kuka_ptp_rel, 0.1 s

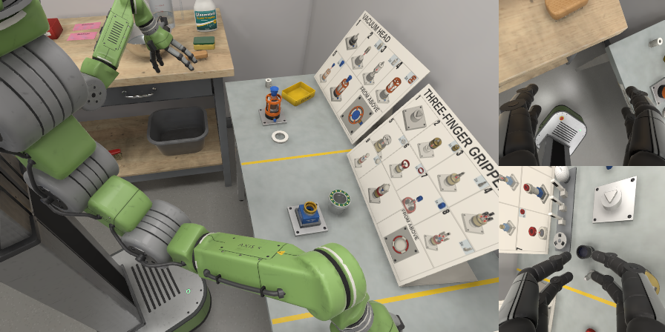R joints 57 -4 44 76 150 98 -65, 379 -664 108, 30 -47 -83, -85 27 -46, 29, tips 18 -23 147, 18 23 147, -18 22 147, -18 -23 147. L joints 29 -23 60 89 139 139 -128, 458 352 139, 35 -3 -94, 59 -77 25, 126, tips 18 74 147, 18 -74 147, -18 -74 147, -18 74 147. Torso joints 755. Base. Camera 152 -595 690, 36 54 -76, 83 -56 0

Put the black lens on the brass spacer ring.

R: PTP_REL {A1 0.13, A2 1.72, A3 0.04, A4 -2.12, A5 -0.44, A6 1.91, A7 -0.85}
